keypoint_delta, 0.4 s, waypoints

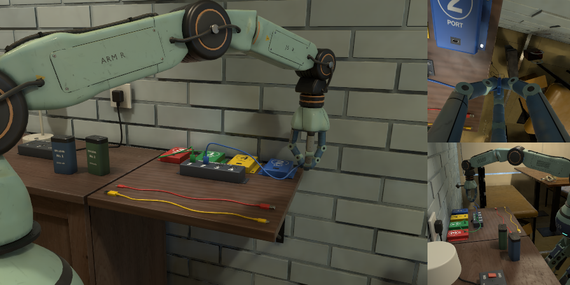R 242 297 901, 0 100 0, 78 0 -62, 3, tips 0 -10 146, 8 6 146, -7 4 148. Base. Camera 1159, 0 26 97, 100 -1 0

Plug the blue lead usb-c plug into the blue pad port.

R505520479510501502490501497t500503498i496496497m500500500
